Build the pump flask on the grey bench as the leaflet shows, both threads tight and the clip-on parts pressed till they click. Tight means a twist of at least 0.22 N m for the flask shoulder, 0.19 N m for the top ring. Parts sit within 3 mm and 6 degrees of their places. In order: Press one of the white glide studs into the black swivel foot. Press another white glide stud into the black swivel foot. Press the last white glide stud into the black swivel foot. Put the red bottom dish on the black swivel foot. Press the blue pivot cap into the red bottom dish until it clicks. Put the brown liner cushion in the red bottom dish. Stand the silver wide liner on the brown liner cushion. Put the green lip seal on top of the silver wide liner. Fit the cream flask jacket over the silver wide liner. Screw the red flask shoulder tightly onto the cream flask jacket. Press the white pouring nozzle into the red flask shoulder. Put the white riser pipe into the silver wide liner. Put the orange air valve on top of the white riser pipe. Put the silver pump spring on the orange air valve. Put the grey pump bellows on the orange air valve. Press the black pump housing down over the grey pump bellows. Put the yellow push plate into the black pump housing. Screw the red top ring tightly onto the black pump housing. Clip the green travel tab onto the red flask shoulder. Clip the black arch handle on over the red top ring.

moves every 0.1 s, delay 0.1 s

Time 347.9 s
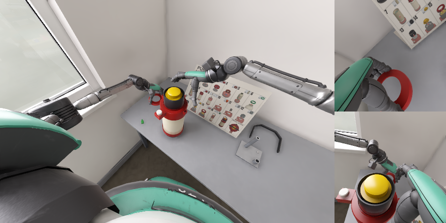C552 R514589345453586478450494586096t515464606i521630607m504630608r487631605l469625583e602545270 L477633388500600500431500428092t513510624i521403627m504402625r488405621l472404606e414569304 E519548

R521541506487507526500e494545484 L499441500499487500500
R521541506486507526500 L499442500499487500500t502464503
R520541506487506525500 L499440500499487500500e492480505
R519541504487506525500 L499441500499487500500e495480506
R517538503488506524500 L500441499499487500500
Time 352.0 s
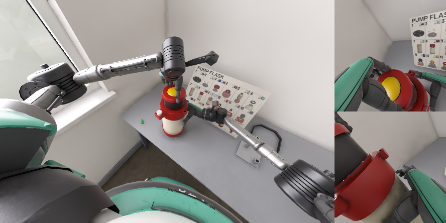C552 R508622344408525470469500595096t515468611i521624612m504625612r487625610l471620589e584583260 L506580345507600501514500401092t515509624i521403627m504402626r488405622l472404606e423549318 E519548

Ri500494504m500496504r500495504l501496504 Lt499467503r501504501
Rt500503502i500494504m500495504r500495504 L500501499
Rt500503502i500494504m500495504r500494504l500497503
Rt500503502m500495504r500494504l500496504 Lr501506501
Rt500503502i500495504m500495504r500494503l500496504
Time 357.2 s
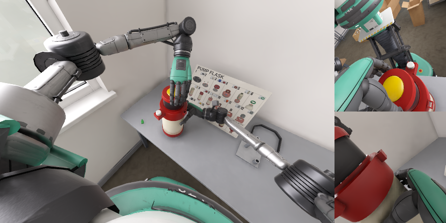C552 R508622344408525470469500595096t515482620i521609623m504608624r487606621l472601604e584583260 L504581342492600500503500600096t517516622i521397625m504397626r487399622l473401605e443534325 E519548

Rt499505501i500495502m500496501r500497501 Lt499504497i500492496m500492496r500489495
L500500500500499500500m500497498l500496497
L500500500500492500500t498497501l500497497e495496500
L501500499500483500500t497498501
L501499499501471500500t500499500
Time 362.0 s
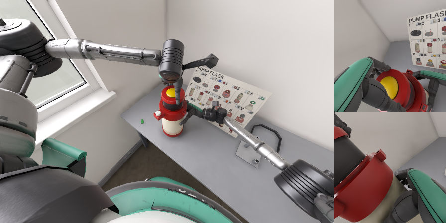C552 R509622344408526470469500595096t515482619i521609623m504608625r488606622l472601604e584583260 L507581344508600501511500401091t516506625i521402626m503399626r487402622l473404607e421526319 E519548

L501501500500517500500
L500502498499528500500
L500501497499538500500e469502484
L499502497500545500500
Rt499504502m501496501 L498502497500549500500t498462501i499514502m501509500
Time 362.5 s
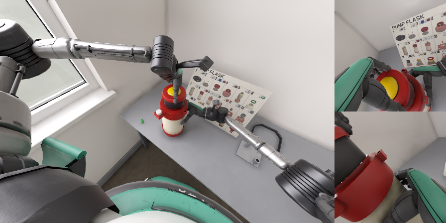C552 R509621344408526470469500595096t515482619i521609623m504608625r488605622l472601604e584582260 L508580343507600497469499405091t516506625i521402626m503399626r487402622l473404607e410526314 E519548

L498502497499550500500
R500500500 L498502498499550499500
L498502498499549499500
L498502499499549499500e504503503
L498502499499549499500
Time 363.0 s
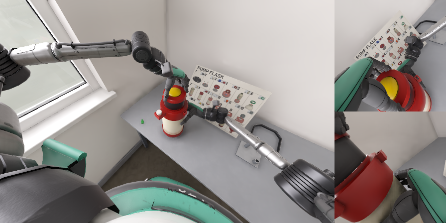C552 R509622344408526470469501595096t515482620i521609623m505608625r488605622l472601604e584583260 L506581341502600493408499460091t515506625i522402627m504399626r487402622l473404607e404529310 E519548

L498502500499550499500
L498502500499550499500
Rt500505501m500497500r499498500 L498502501499551499500
L498502501499551499500e537506519
L498502502499551499500
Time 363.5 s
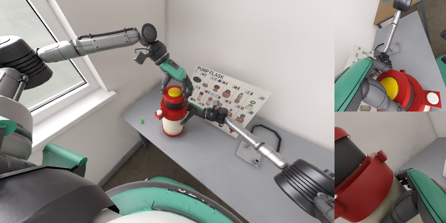C552 R510622344408526470469500595096t515482620i521609623m505608625r488605622l472601604e584583260 L504581341496600493409499542091t515507625i522403627m504400626r487402622l473404607e417533318 E519548

L499502502499551499500
L499503502499550499500e546502515
L500502502499548499500t498462502i498512502
L500502502499545499500
L500502502499537500500
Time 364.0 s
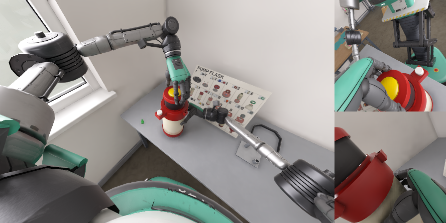C552 R510622344408525470469500595096t515482620i521609623m505608624r487605622l472601604e584583260 L503581342492600497463500593091t516507625i522403627m504400626r487402622l473404607e433533324 E519548

L501502501499527500500e524497503
L501502500499516500500
Rt501505502m499497501r500497501 Lt498469502i498509501m501507500
L500502500t499489502i499503501m500503500r501502500l500499500
Lt500501500i500499500m500499500r500499500
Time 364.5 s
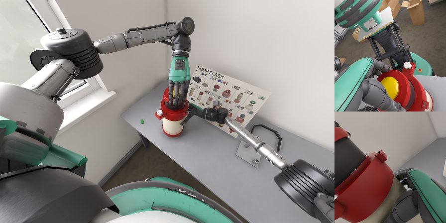C552 R510622344408525470469500595096t515481620i521608623m504607625r487604622l472601604e584583260 L503581343492600501503500600091t516507625i521403627m504400626r487402622l473404607e442532325 E519548

Li500499500r500498500
Lt499500500i500498499m500498500r500498500l500498499
Lt499500500i500498499m500497500r500497500l500498499
L501500499t498503498i500494497m500493499r500494500l500495498
Lt498511494i499484492m500488495r500485495l500490494
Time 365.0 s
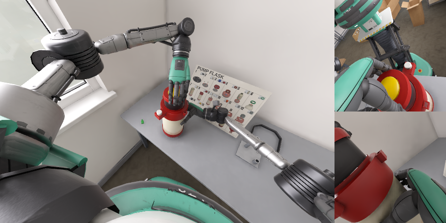C552 R509622344408525470469500595096t515482620i521608623m504607625r487604622l472601604e584583260 L503581343492600500503500600096t517512623i522401626m504395625r487398622l472400605e443533325 E519548

Lt497512492i499481490l500487492
Lt499508495i499488493l499490493
L500500500500499500500t502502499i500497499m500498499
L500500499500493500500t499498501
L500500499500484500500t501499501i500502501l499497497
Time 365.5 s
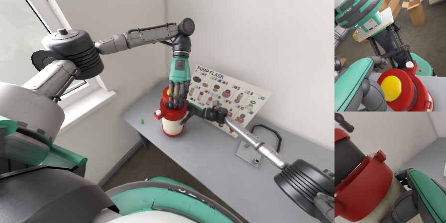C552 R509622344408525470469500595096t516482620i521608623m504607625r487605622l472601604e584583260 L503581343492600500500500600096t516521618i521384619m504386621r487385617l472391599e442533325 E519548

L500499499500473500500t502500500
L501499498500463500500t501500500e469501495
L501499498501456500500t499500500
L501500498501452500500
L501500498500451500500e457499487
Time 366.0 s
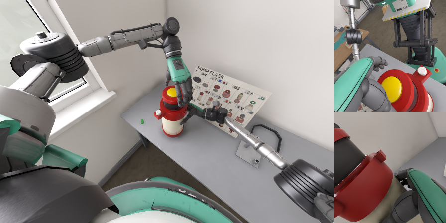C552 R509622344408525470469500595096t516482620i521608623m504607625r487605622l472601604e584583260 L504581342493600496441499581096t516521618i521386619m504385621r487385617l472390599e427534322 E519548

Rt499505501r501498500 L502500498500450500500
L502499499500450500500
L502499499501450499500e462493480
L502499500501450499500
L502499500501450500500
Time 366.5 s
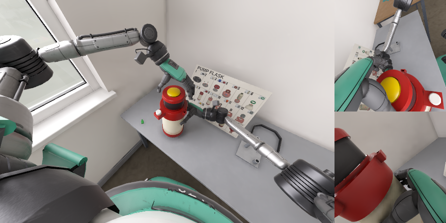C552 R509622344408526470469500595096t516482620i521609623m504608625r488605621l472601604e584583260 L505581342498600492400499508096t515521618i521386619m504385621r488385617l472390599e408531313 E519548

L502500500501451500500
L502500501501452500500
L501500501501453500500
L501499501501452500500e503493502
L501499501502452500500
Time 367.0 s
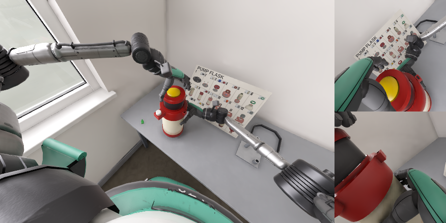C552 R509622344408525470469500595096t515482620i521609623m504608625r488605621l472601604e584583260 L506582342504600492421499438096t515521618i521386619m504385621r488385617l472390599e403528309 E519548

L501499502502451500500
L501499502501452501500e530493519
L500500502501455501500
L500500501501462501500
Rt498504501m501497501r500497501 L500499501501471501500
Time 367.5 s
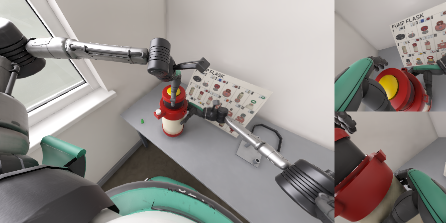C552 R509621344408525470469500595096t516482620i521609623m504608625r488605621l472601604e584583260 L506581343509600499495499400096t515521618i521386619m504385621r488385617l472390599e416525317 E519548

L499499500500483501500
L499499500500493501500m500501501r500501501l499501501
Lt500496503i500504503m500505503r500505503l500508506
hold
Lt500494503i500506503m500506503r500505503l500505503
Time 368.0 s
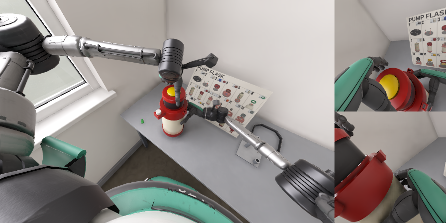C552 R509621344408525470469500595096t515482620i521609623m504608625r488605622l472601604e584583260 L506580343508600500511499401096t515519620i521387621m504388623r488388619l472396602e420524319 E519548

Lt500494503i500507503m500505502r500505502l500500501
Li500506503m500505502r500505502
Lt500495502m500505501r500505501l500501501
Lt500495501i500503501m500505500r500506500l500504502
Lt500496501i500503501m500499500r500505500l500504502
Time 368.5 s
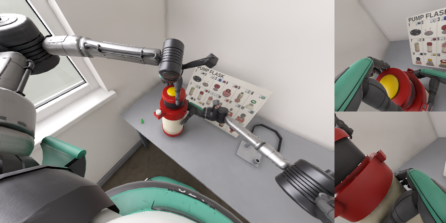C552 R509621344408525470469500595096t515482620i521608623m505608625r488605622l472601604e584583260 L506580343508600500510499401096t515509624i521397625m504396625r488398621l472401605e420524319 E519548

L500500499t500497501i500506501m500499500r500505500l500502501
Lt500493500i500506500r500505500l500502501
Li500501500r500501500l500502501
Lt500491502i500504501m500502500r500502500l500499500
Lt500479503i500513503m500506500r500505501
Lt500465502i500521503m500510501r500507501
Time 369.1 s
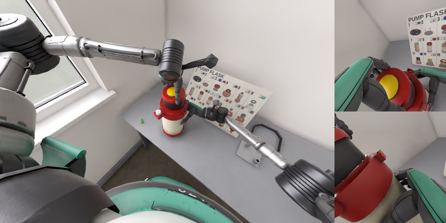C552 R509621344408525470469500595096t515482620i521608623m505607625r488604622l472601604e584583260 L506581343508600500510499401094t516506624i521398625m504396625r487400621l472403606e420525319 E519548

Lt500463501i499521503m500510501r500507501
Lt500463500i499522502m500511501l499500500
Lr501507501l499500500
Rt500505501m499497500 Lm501510501l500499500
hold
L500500500501502500500
L500500499501509500500e492497496
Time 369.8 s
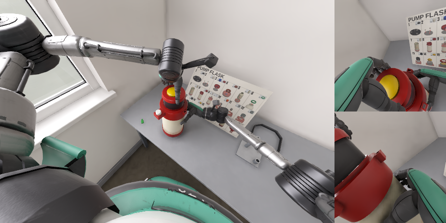C552 R509621344408525470469500595096t515482620i521608623m504607625r488604622l472601604e584583260 L506580343508600500510499400091t516505625i521400625m504397626r487401621l472403606e420525319 E519548

L500500499500519500500
L499500498500530500500
L499501498500539500500
L499501497500546500500t498463500e468505481
L499501498500549499500
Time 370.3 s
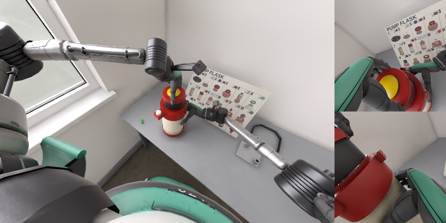C552 R509622344408525470469500595096t515482620i521608623m504607625r488604622l472601604e584583260 L506581342506600496466499406091t516505625i521400625m504397626r487401621l472403606e411526314 E519548

L499501498499549499500
L499501498499548499500
L499501498499548499500
L498501498499548499500e503505503
L498501499499549499500
